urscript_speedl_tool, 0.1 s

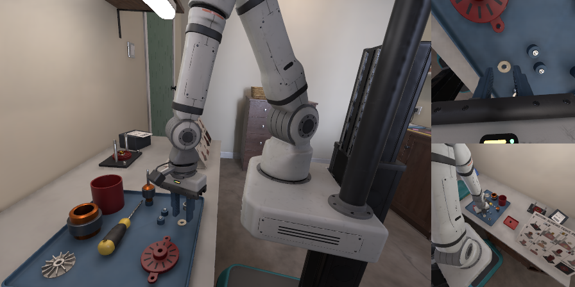R -67 348 446, 0 100 0, -90 0 43, 32. Base. Camera 1164, 2 31 95, 100 -6 0

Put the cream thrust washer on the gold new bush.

speedl(in_tool([0.001, -0.003, 0.024, 0.00, 0.00, 0.00]), a=5)
rq_move(181)
set_base([0.000, 0.000, 0.00])
